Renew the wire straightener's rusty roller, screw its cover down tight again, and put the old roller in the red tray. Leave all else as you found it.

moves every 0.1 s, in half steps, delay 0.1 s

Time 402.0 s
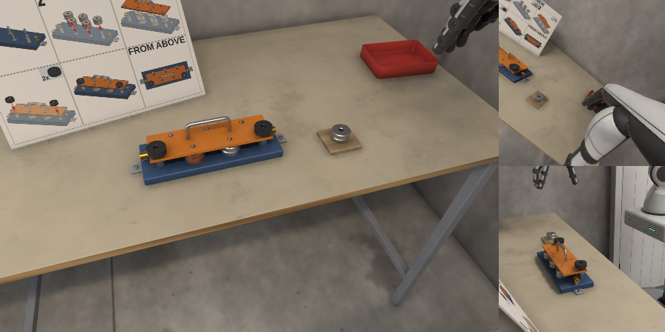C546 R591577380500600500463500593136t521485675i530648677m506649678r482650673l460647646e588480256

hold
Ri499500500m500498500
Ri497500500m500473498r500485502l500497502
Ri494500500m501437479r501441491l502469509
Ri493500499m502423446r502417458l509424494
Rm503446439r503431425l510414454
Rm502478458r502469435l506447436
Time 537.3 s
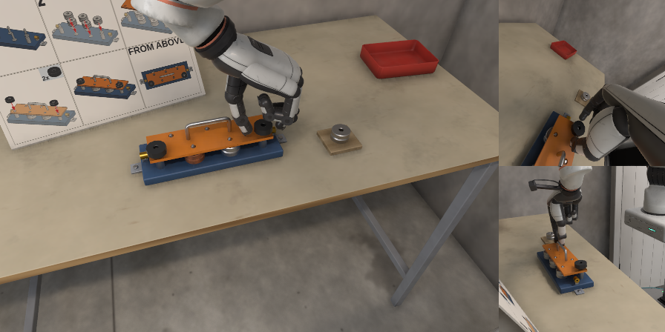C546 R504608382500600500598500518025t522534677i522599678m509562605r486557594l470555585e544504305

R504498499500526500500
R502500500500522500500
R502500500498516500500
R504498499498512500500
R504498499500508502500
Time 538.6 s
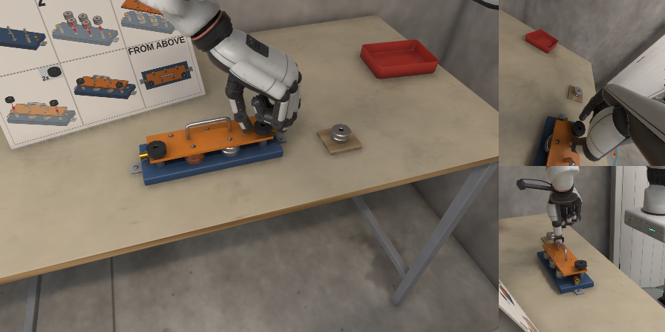C546 R504608382500600500600500495024t522535677i522598678m509562605r486557594l470555585e542510310

Rt499500500i500496500
Ri499496500
Rt500499500i500496500
Ri500495500
Ri500495500
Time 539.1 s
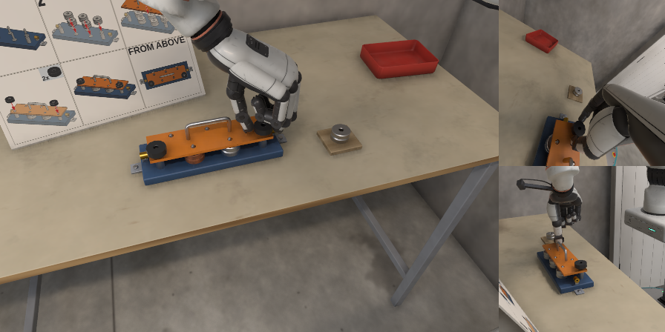C546 R504608382500600500600500495019t521537677i522592678m509562605r486557594l470555585e542510310

Rt500503499i499499499
Rt500507499i500496499m500500499r500500499l500500499
Rt501510498i501492498m500500495r500500496l501500496
Rt501511498i502491498
Ri501491497m500500495r500500496l501501496
Rt501511497i501490497m500500496r500500496l501501496
Rm500500496r500501496
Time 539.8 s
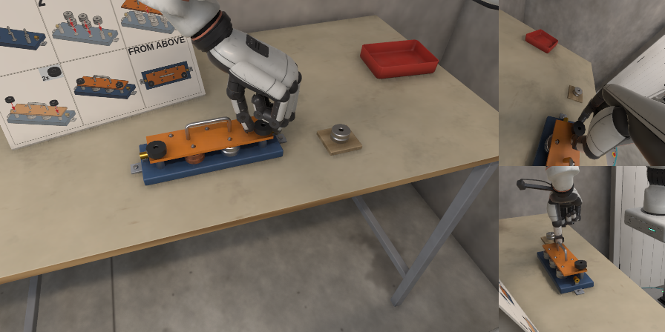C546 R504608382500600500600500495016t521539677i522590678m509562599r486557589l470556580e542510310

Rt501511498m500500496r500501496l500501497
Rm500500496r500501496l500501497
Rm500500496r500501496l500501497
Rm500500496r500501496l500501497
Rm500501496l500501497
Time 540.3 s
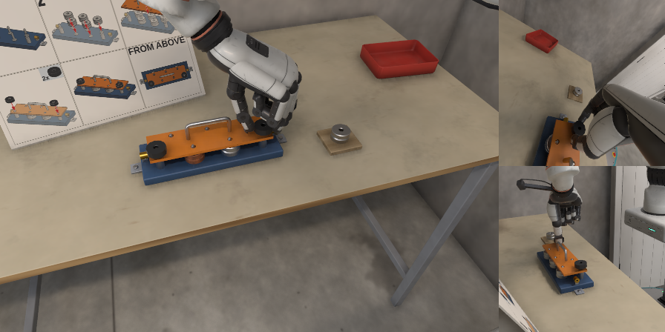C546 R504608382500600500600500495016t521539677i522590678m509562593r486558583l470558575e542510310

Rr499502498l500501498
hold
hold
R502498500500494500500
R502498500500482500500
R501496498500474500500
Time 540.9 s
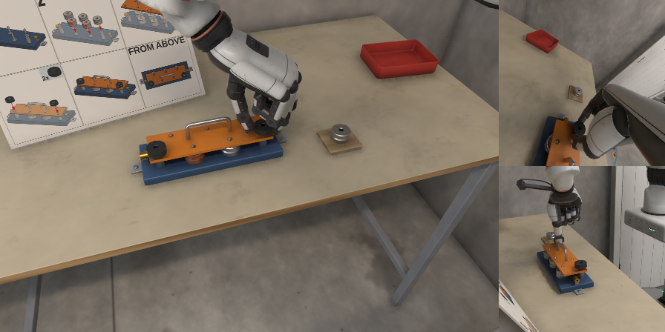C546 R504608382500600500600500495016t521539677i522590678m509563590r486560580l469559572e542509310

R503496497500470500500
R504498499500468500500
R502496500502470500500
R501496498502470500500
R501496498500470500500
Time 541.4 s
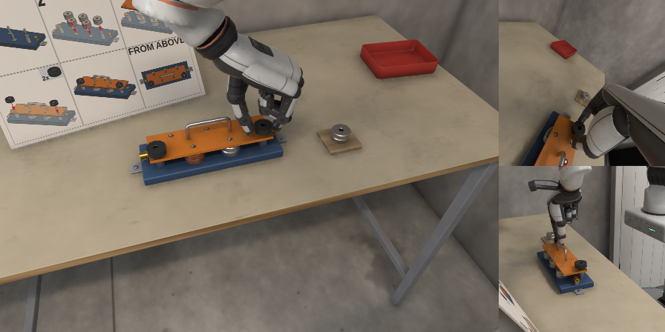C546 R504608382500600500597500524016t523539677i522590678m509563589r486560580l469559572e544504305

R502496500500470500500
R504496499500470500500t499510497r500501499
R503496497502470501500
R501496498502470501500
R501496498500470500500
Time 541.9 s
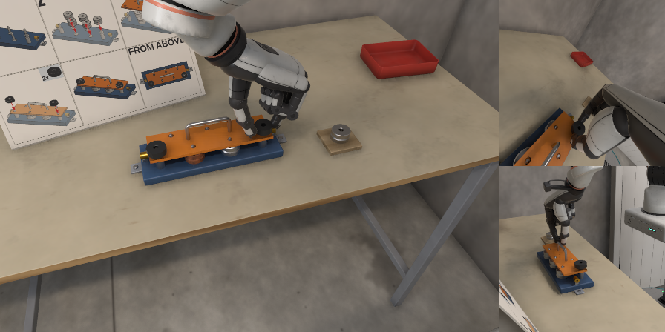C546 R504608382500600500586500551016t523539677i522591678m509563589r486561580l469559572e549498299

R502496500500470500500
R502496500500470502500
R503494497500470502500
R503494497500470502500
R502496500500470500500t498510498
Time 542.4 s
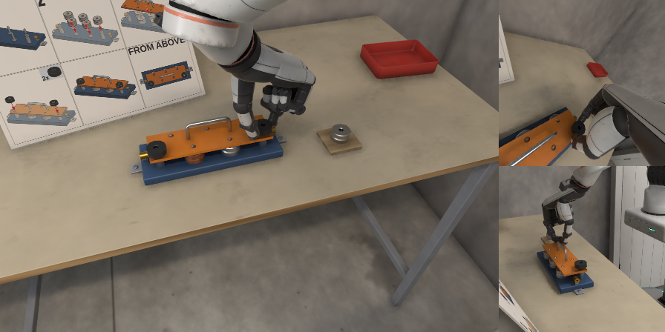C546 R504608382500600500570500571016t522540676i521591678m509563589r486561580l469559572e554493295

R502494500500476500500
R502494500500488502500
R503496497
hold
hold
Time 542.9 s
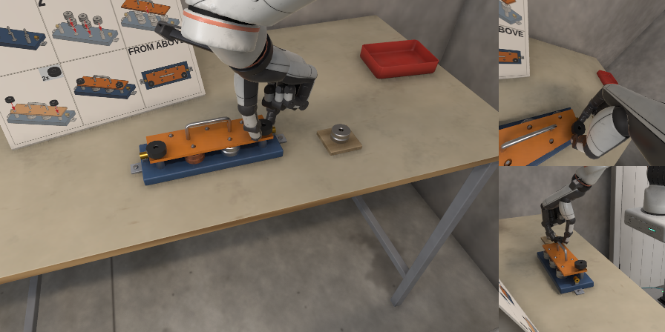C546 R504608382500600500555500584016t522540677i521591678m509563589r486561580l469559572e558491292

R502496500500492500500
R502496500500478500500
R504496499500468500500
R504494499500466502500
R504496499500466502500
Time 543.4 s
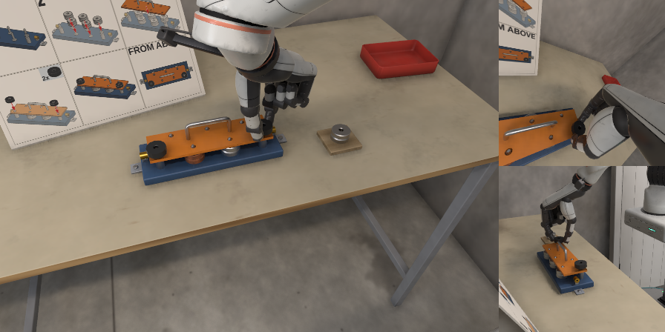C546 R504608382500600500545500589016t521540677i521591678m509563589r486561580l469559572e560489290

R502496500500464502500
R502494500500464500500
R504494499500466500500
R504494499500476502500
hold
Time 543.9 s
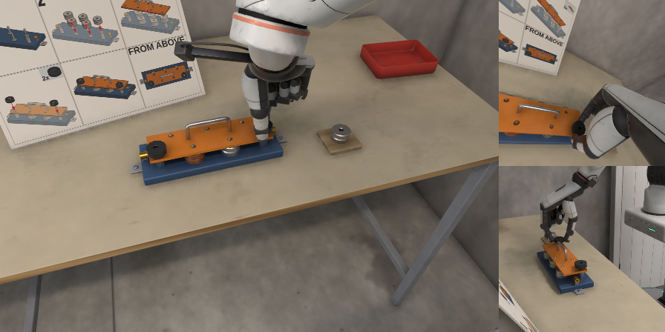C546 R504608382501600500510500600016t521540677i521591678m509563589r486561580l469559572e566486287

R504494499500498502500
hold
R502498500t499508498
R501498498500500500500t500504499i501495499
Rt501500500i500501500
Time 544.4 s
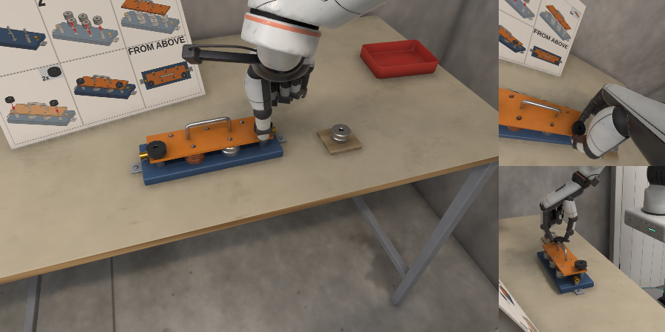C546 R504608382500600500505500600016t521540677i521591678m509563589r486561580l469559572e567486287

Rt500499500i500501500
Rt500498500i500501500
Rt500498500i500502500
Rt500496500i500503500
Rt500498500
Ri500502500m500498504r500498503l500499502
Rm500499508r500495505l501497508
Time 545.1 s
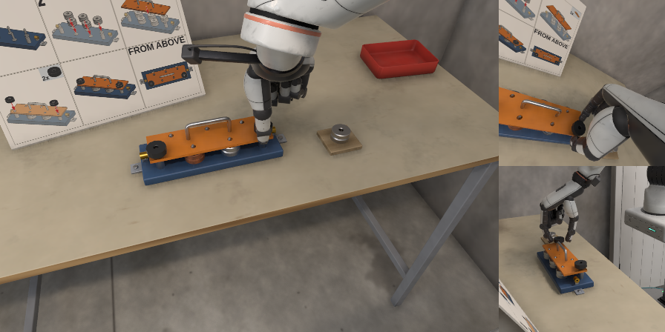C546 R504608381500600500505500600023t521536677i521596678m509563590r486561580l469559572e567486287

Rm500500508r500498509l500499506
Rm500500505r500499506l501499503
Rm500500503r500499504l501500502
Rm500500503r500500503l501500502
Rm500500503r500501505l500500504
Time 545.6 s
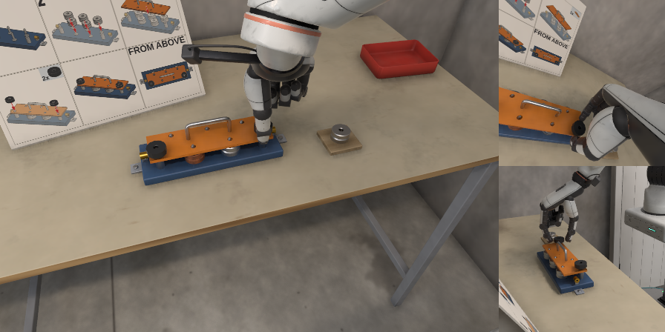C546 R504608381500600500505500600023t521536677i522597678m509562599r486556589l469557580e567486287

Rm499500503r500500503
R504498499500512500500m499500503r500500503
R504498499500526500500m500500503l501499502
R502498500500534500500m500500503
R500500500500536500500
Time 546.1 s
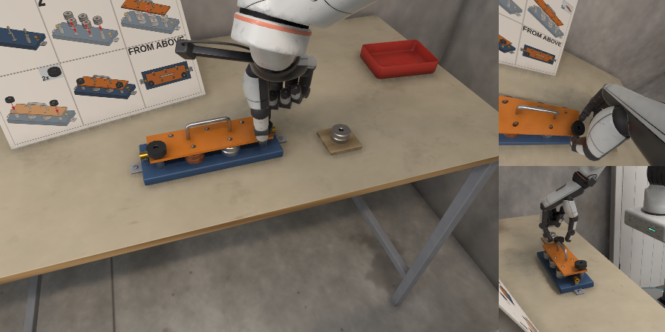C546 R505608381500600500518500598023t521536677i522598678m509561603r486557594l470556584e566486287

R500498500500536500500
R501500498500536498500
R501498498500536498500
R501500498500538498500
R502498500500538500500
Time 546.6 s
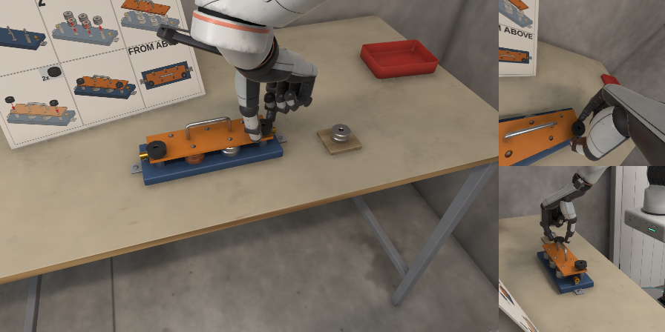C546 R504607382500600500550500586023t521536677i522598678m509561605r486557594l470556584e559490291

R502500500500536500500
R502500500500536498500
R501500498500538498500
R501498498500538500500
R502498500498538500500
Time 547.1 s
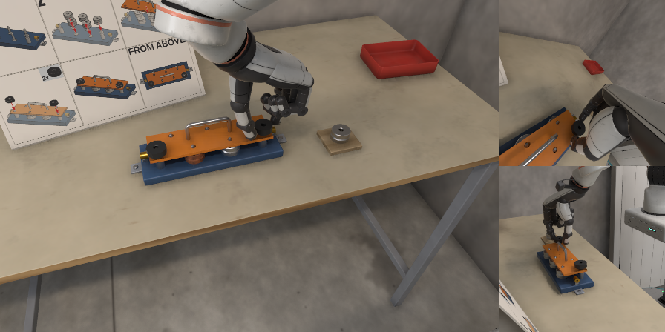C546 R504608382500600501578500563023t521536677i522598678m509561605r486557594l470556584e552495296

R504498499498538500500
R504500499500540500500
R504500499500540500500
R502498501500540500500
R502498501498538500500
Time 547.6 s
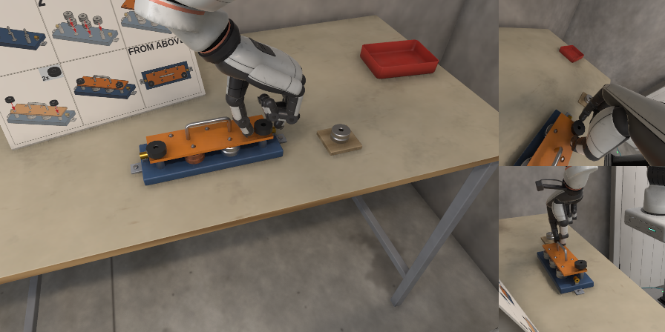C546 R504608382500600501596500530023t521536677i522598678m509561605r486557594l470556584e546502303

R504500499498540500500
R504500499500542500500
R502498500500544500500
R502498500498542500500
R504500501498542500500
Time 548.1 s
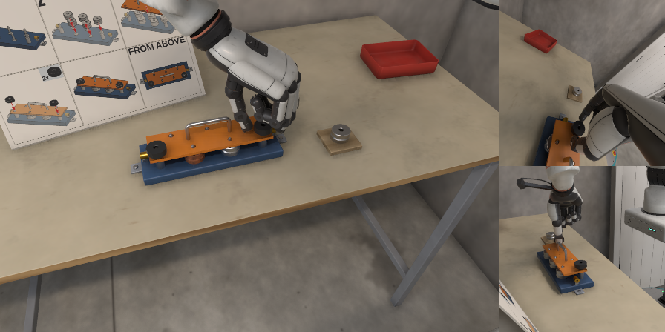C546 R504607382500600501599500490023t521536677i522598678m509561605r486557594l470556584e542510310

R504500501500548500500
R502500500500548500500
R502500501498550500500
R504500501499534502500
R504498501499514502500
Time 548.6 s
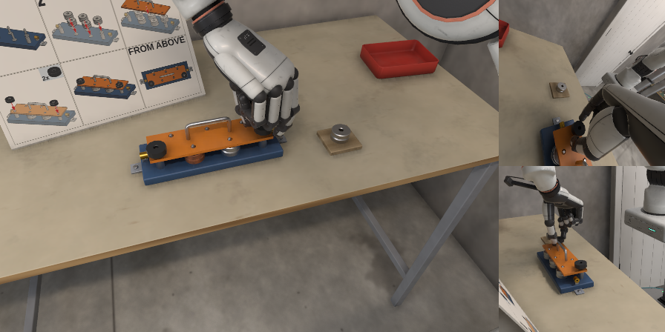C546 R504608382501600500585499448023t521536677i522598678m509561605r486557594l470556584e540519319

hold
hold
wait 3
Rt500504500i500495500
Rt500505500i500494500
Rt500505500i500494500
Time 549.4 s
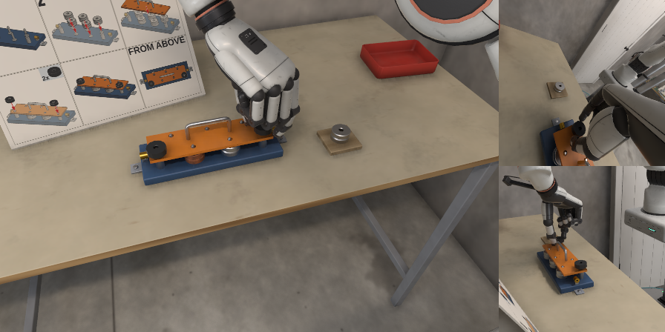C546 R505608382500600500584500446021t521536677i522597678m509561605r486557594l470556584e541520320

Rt500499500i500493500
Rt500501499i500497499
Rt500505499i500494498r500500499l500500499
Rt501509498i501491497m500500496r500500496l500500496
R501498498t501511498i501489497l501501496
Rm500500495r500500496l501501496
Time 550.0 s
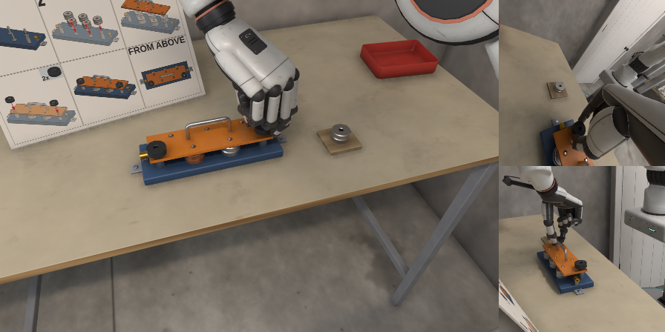C546 R505608382500600500584500446016t521539676i522591678m509562605r486557594l470556584e541520320

Rm500500495r500500496l501501496
Rr500500496
Rm500500496r500501496l500501497
Rm500500496r500501496l500501497
hold
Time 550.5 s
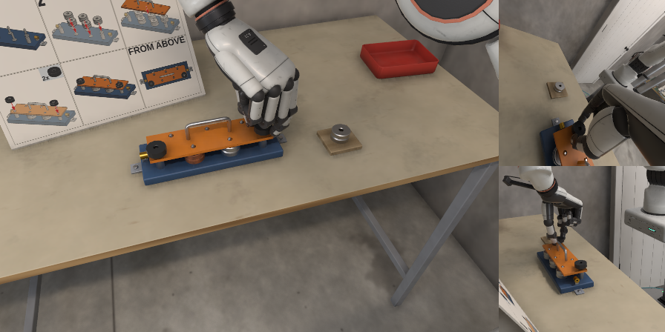C546 R505608382500600500584500446016t522539676i522591678m509562597r486557586l470557577e541520320

Rm500500496r499501496l500501497
Rm500500496
hold
R502498500500494500500m500502498r500502498l500501499
R502498500500476500500
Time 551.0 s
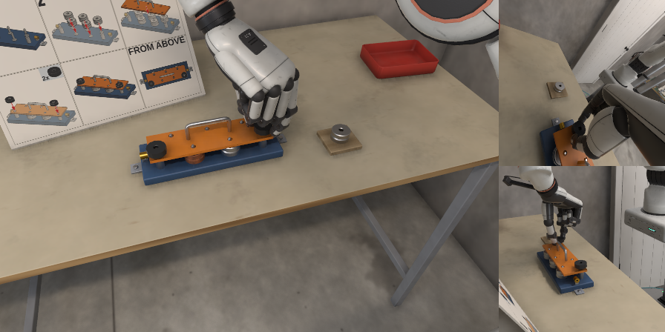C546 R505608382500600500584500446016t522539676i522591678m509562591r486558581l469559573e541520320

R501498498502458500500
R503498497502450500500r499502499
R504496499500450500500
R504496499500452500500
R504498499502454500500
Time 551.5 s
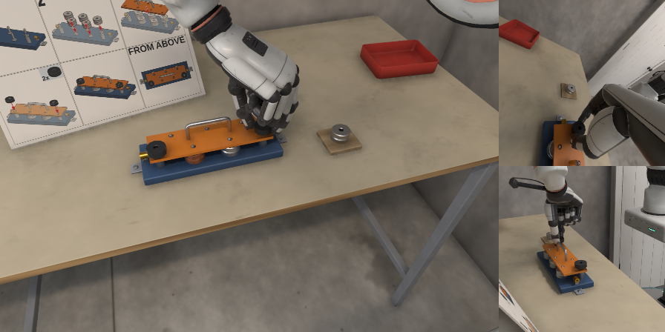C546 R504608382500600500597500474016t523540677i521591678m509564589r486561579l469560572e541513313

R502496500502456500500
R502496500500458500500
R502496500500458500500
R502494500502458500500t498510498
R502496500502460500500
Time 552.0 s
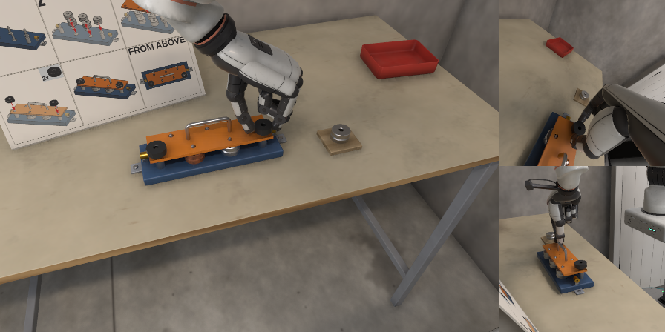C546 R504608382500600499598501520016t523540677i521591678m509564589r485561579l469560572e544505306

R502496500502460500500
R504494499502460500500
R504494499502460500500
R504494499500460500500
R502494500500460500500
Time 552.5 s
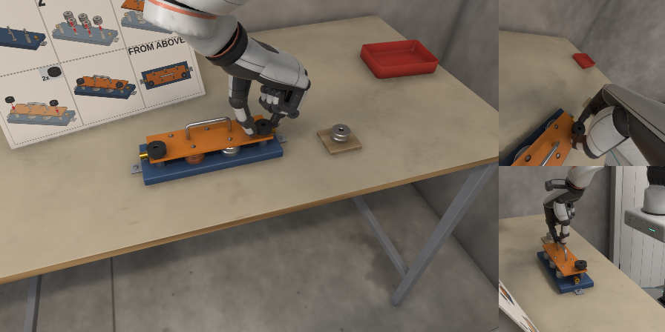C546 R504607382500600500584500554017t522540677i521591678m509564589r485561579l469560572e549498299

R502496500500462502500
R504496499502462501500
R504494499502462501500
R502494500500462502500
R502496501500462500500
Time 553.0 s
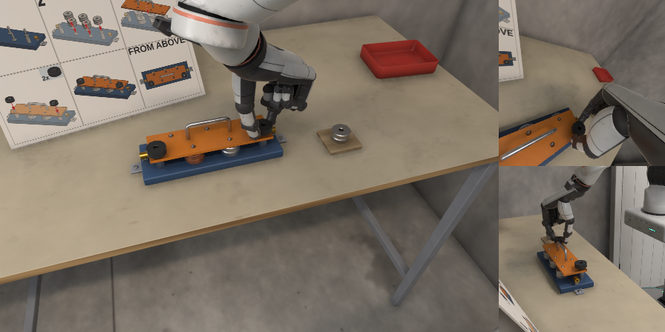C546 R504607382500600500559500581016t522540677i521591678m509564589r485561579l469560572e556492293

R504496499502462500500
R504494499502464501500
R504494501500464502500
R504496501500464502500
R504496499500464502500
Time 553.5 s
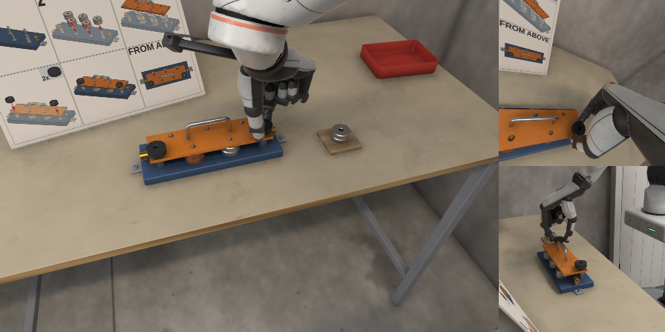C546 R504607382501600500527500596017t522540677i521591678m509564589r485561579l469560572e563488289

R504494499500468502500
R504494499500480502500
hold
hold
R502498500500500500500
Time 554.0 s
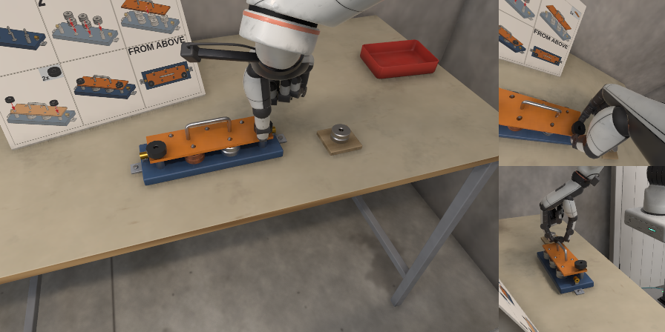C546 R504607382500600499505501600016t522540677i521591678m509564589r485561579l469560572e567486287

hold
R503496497
R503494497
R502498500
hold
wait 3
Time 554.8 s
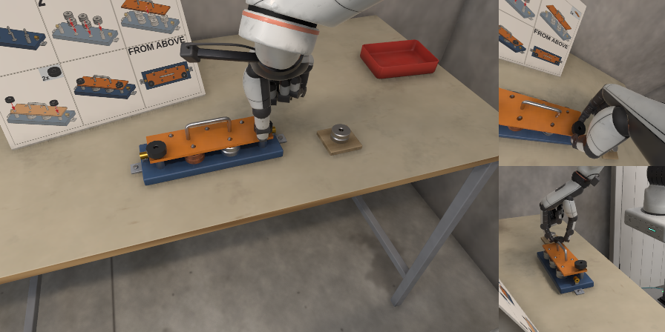C546 R504607382500600499505501600018t522539677i521593679m509564589r485561579l469560572e567486287

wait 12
Rt500506499i501494499
Rt500501500i500499500
Rt500499500i500501500
Rt500499500i500501500
Rt500498500i500502500
Rt500498500i500502500
Rt500496500i500504500
Rt500498500m500498504r500498503l501498503
Rm500497506r500499505l500498504
Rm500499508r501496506l501497508
Rm500500506r500498508l501499505
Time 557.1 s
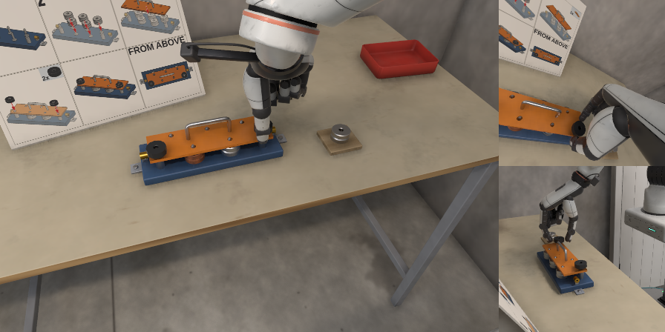C546 R504607382500600499505501600023t521535677i521597679m509562593r485559582l469558575e567486287

Rm500500504r500500506l500500504
Rm500500503r500501505l500500502
Rm499500503r500500503l500500502
Rm499500503r500500503l501500502
Rm500500503r500499502l501500502
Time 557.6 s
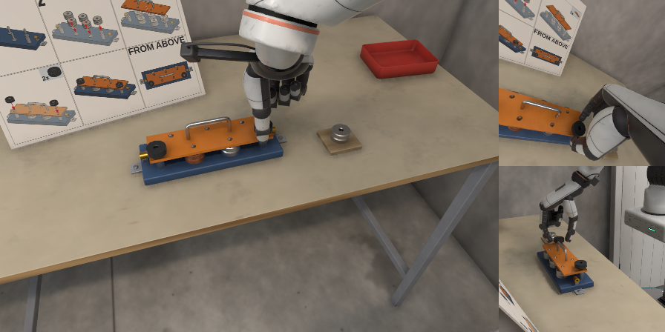C546 R504607382500600499505501600023t521535677i521598679m509561601r486558592l469557582e567486287

R502498500500506500500m500500503
R502498500500520500500m500501503l501499501
R501500498500532500500
R501500498500536500500m500501502l501499501
R502498500500536500500
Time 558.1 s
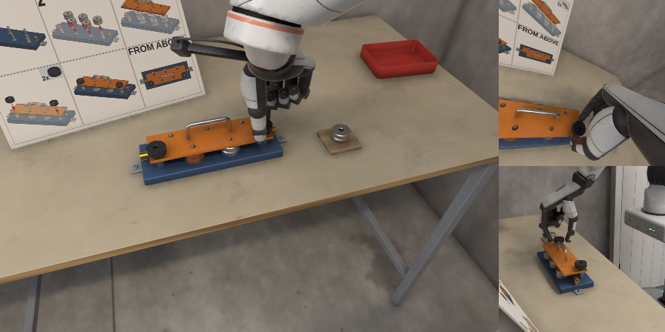C546 R504607381500600499519501598023t521535677i522598679m509562604r486557594l470556584e565487288

R504498499500536500500l500500501
R501500498500536498500
R501500498500536498500
R501498498500536498500
R501498498500536500500
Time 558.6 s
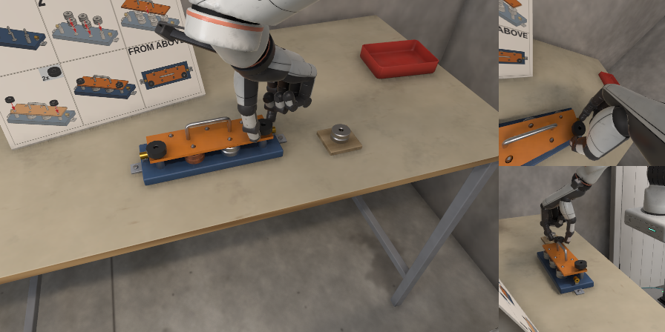C546 R504607382500600500554500584024t521535677i522598679m509562605r486557594l470556585e558490292

R502500500500536500500
R502500500500538500500
R502498500498538499500
R502498500498538499500
R504500499500538500500
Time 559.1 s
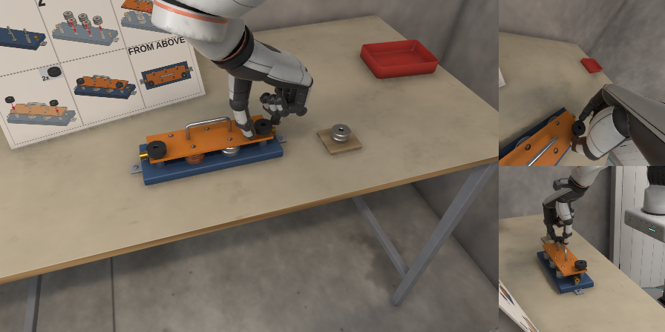C546 R504607382500600500580500560024t521535677i522598679m509562605r486557594l470556585e551496297

R504500499500528500500
R504498501500512500500
hold
hold
hold
R501498498
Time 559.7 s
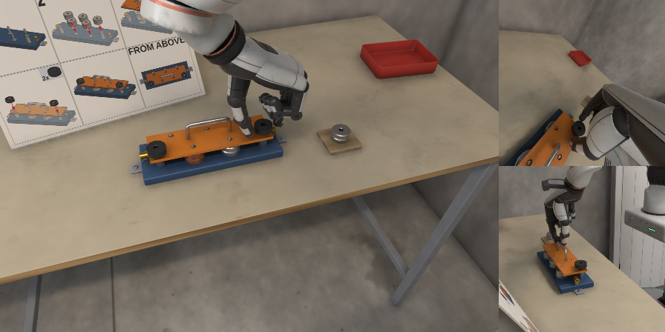C546 R504607382500600500589500545024t521535677i522598679m509562605r486557594l470556585e548499300

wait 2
Rt500502500i500497500
Rt500506500i500493500
Rt500506500
Rt500506499i500492499
Rt500502499i500496499
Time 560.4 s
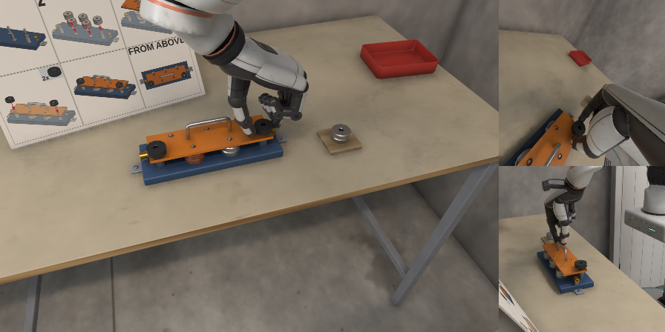C546 R504607382500600500589500545017t522539677i522593679m509562606r486557594l470556585e548499300

Rt500506498i501492498m500500498r500500499l501500498
Rt500509498i501489497m500499495r500500496l501500496
Rt501511498i502488497
Rm500500495r500500496l501501496
Rm500500495r500500496l501501496
Rr500500496
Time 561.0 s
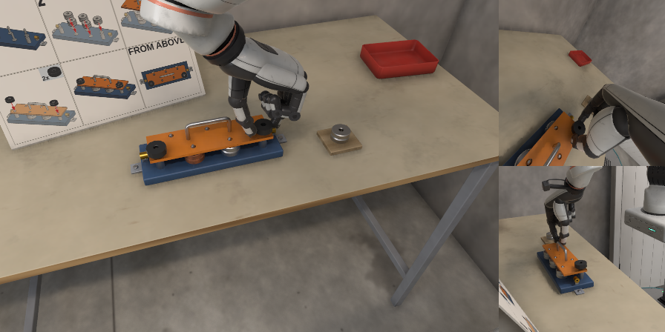C546 R504608382500600500589500545015t522540677i522592678m509562600r486557589l470556581e548499300

Rm500500496r500501496l500501497
Rm500500496r500501496l500501497
hold
Rm500500496r499501496l500501497
hold
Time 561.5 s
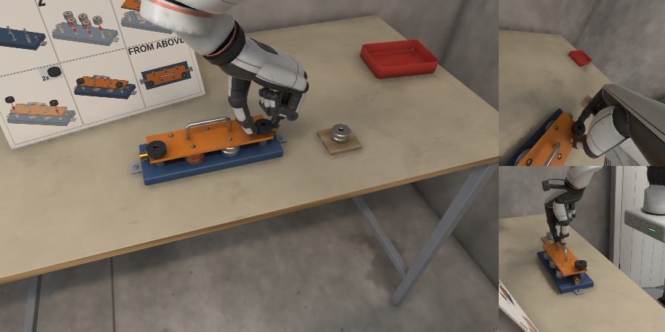C546 R504608382500600500589500545015t522541677i522592678m509562593r486557583l470558575e548499300

Rm500501497r499502498l500501498
hold
Rm500502498r500502499
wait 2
R502498500500490500500
R502498500500474500500
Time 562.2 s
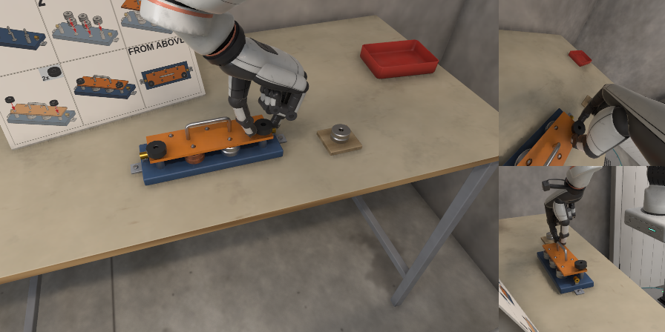C546 R504608382500600500589500546016t522541677i522592678m510564589r486560580l469559573e548499300

R502496500500464500500
R502496500500462500500
R502498500500460500500
R504496499500462502500
R503494497500462502500
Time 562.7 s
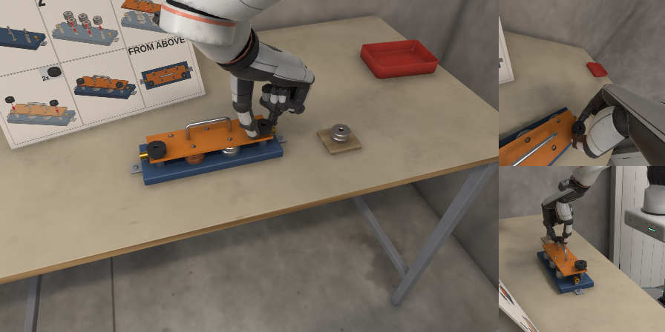C546 R504608382501600499568500574016t522540677i522592678m510564589r486560580l469559573e553494296

R503496497500464502500
R503496497500462502500
R503496497500462502500
R504496499500464502500
R504496499502466500500
